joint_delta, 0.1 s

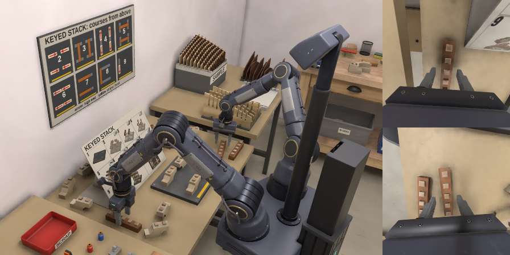R joints 23 42 17 94 -43 50 -99, 499 -292 60, 0 -1 -100, 88 48 0, 52. L joints 15 39 -13 95 -16 39 4, 463 385 41, 0 0 -100, 28 -96 0, 52. Torso joints 505. Base. Camera -399 1062 1105, 54 -66 -52, -75 -66 6

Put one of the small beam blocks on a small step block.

L502507500501500492500500
